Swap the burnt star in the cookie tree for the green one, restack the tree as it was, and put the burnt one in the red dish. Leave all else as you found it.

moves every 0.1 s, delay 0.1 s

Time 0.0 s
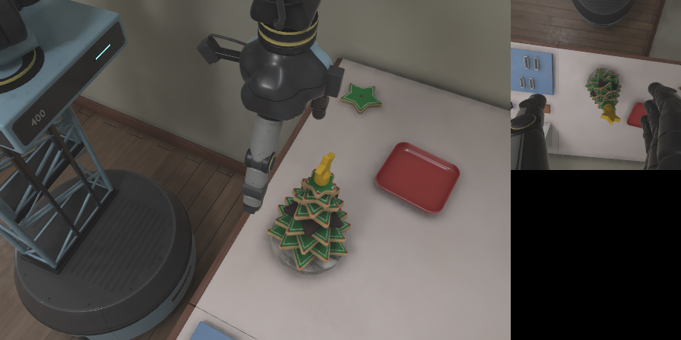C554 R508609340500600500538500592152t500408676i530590678m500590678r470590678e412485375

hold
Ri500503499r500503499
Ri500513494r500513494
Ri500520490r500520490
Ri500527483r500527483
Ri500521485r500521485
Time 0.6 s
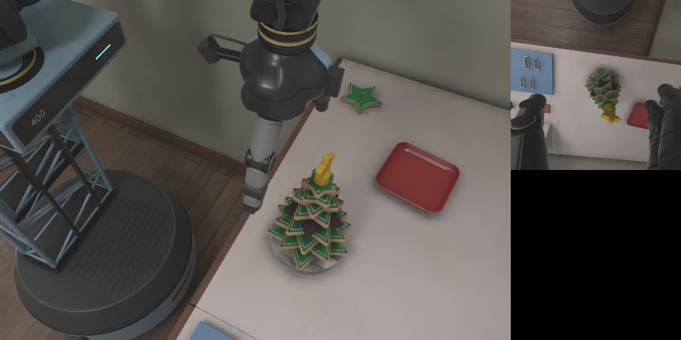C554 R508609340500600500538500592152t500408676i530606671m500590678r470606671e412485375

Ri500513489r500513489
Ri500507494r500507494
hold
hold
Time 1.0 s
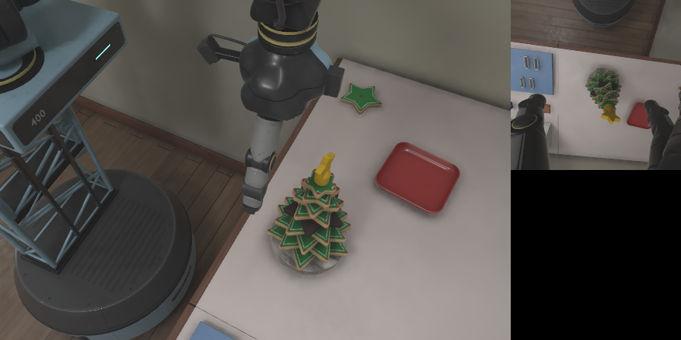C554 R508609340500600500538500592152t500407676i530624657m500590678r470624657e412485375

R502500500500503500500t500504500m500497500
R504500501500508500500t500503501i500499501m500495502r500499501
R506500501500513500500t500509503i500494505m500485504r500494505
R507500502500516500500t500501499i500500501m500499499r500500501
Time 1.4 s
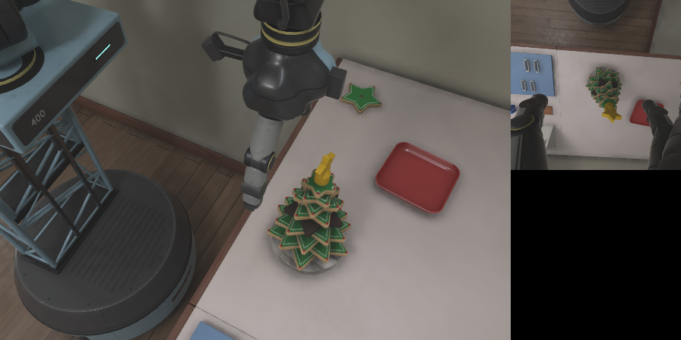C554 R509609340500600500545500589152t500410677i530624657m500586679r470624657e413485375

R508500502500518500500t500504499m500499498
R507500501500518500500t500505498m500502497
R507500501500518500500t500508499m500496499
R506500501500518500500t500509499i500501499m500493499r500501499
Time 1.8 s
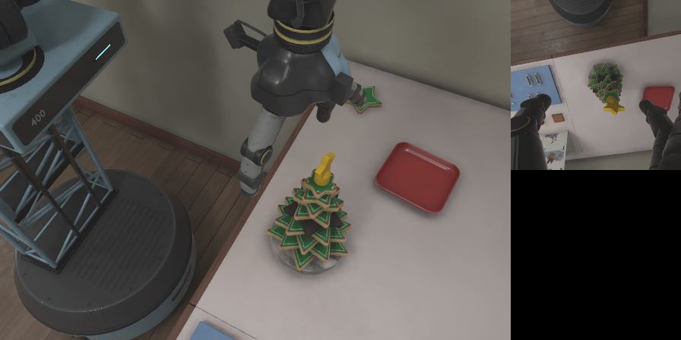C554 R512609341500600500567500575141t500417676i530624658m500582678r470624658e415486375

R505500501500518500500t500509500m500491500
R505500501500518500500t500505500m500498500
R505500501500518500500t500503502i500497503m500489502r500497503
R506500501500518500500t500495500i500501500m500498500r500501500
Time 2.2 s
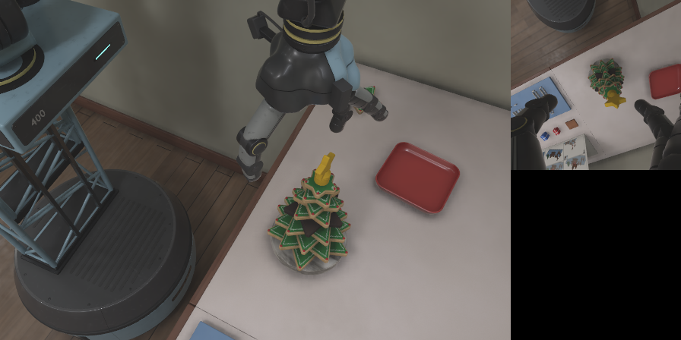C554 R515609341500600500584500554125t500426676i530624657m500574678r470624657e418487375

R505500500500517500500t500499499m500496499
R505500500500517500500t500503499i500501499m500496499r500501499
R505500501500518500500t500508499m500492499
R505500501500518500500t500510500m500490500
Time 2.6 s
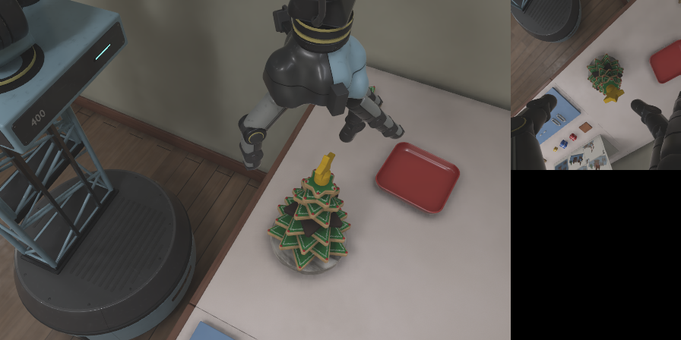C554 R517609342500600500595500530117t500426676i530623658m500567678r470623658e420487376

R505500501499518499500t500511500m500489500
R505500501499518499500t500509500m500494500
R505500501500518500500t500507500m500494500
R506500501500518500500t500507500m500494500
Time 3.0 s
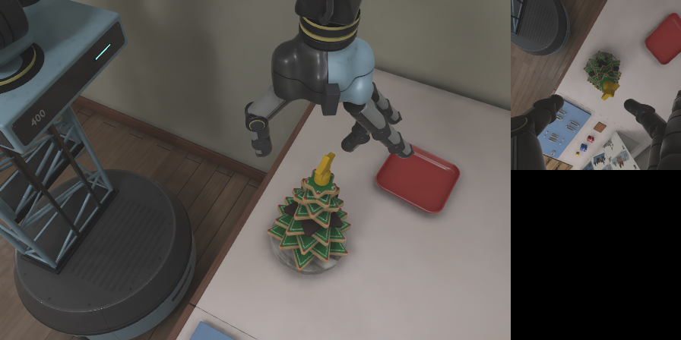C554 R519609342500600499600500503096t500437676i530623659m500556678r470623659e422488377

R506500501500518500500t500508500m500492500
R505500502500517500500t500509500m500490500
R505500501500517500500t500509500m500489500
R506500500500518500500t500508500m500495500
